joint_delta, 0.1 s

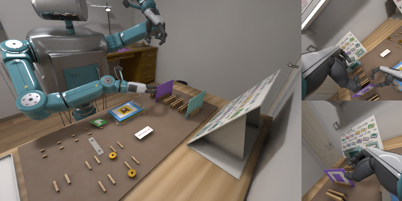R joints 76 10 -79 98 5 -36 132, 539 200 915, 0 94 -33, 99 4 9, 24, tips 15 28 125, 21 66 125, 4 66 126. L joints 133 44 -78 100 85 -97 57, 546 198 1133, 1 -3 -100, -100 -1 -1, 35, tips 16 -12 111, 16 -81 112, 6 -44 74. Torso joints 175. Base. Camera 986 -276 1230, -59 62 -52, 71 70 4

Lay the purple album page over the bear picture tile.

R489495502500501480531501t500500500 L499500500501499501500499t500499500i500500500m500500500 B500500500
